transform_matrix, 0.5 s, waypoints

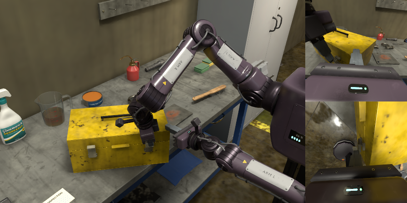R 407 -471 159, -28 -2 -96, -61 -77 20, 0. L 317 -457 190, -5 -99 -13, -100 5 0, 0. Camera 1019 106 904, -61 -57 -55, -68 73 0
right matrix: 0.744 -0.606 -0.280 0.407 -0.637 -0.771 -0.024 -0.471 -0.201 0.196 -0.960 0.159; gripper: 0.000
left matrix: -0.008 -0.999 -0.052 0.317 -0.125 0.052 -0.991 -0.457 0.992 -0.001 -0.126 0.190; gripper: 0.000

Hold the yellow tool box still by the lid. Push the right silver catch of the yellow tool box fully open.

right matrix: 0.744 -0.606 -0.282 0.424 -0.636 -0.771 -0.023 -0.451 -0.204 0.196 -0.959 0.128; gripper: 0.001
left matrix: -0.009 -0.999 -0.050 0.318 -0.139 0.051 -0.989 -0.457 0.990 -0.002 -0.139 0.186
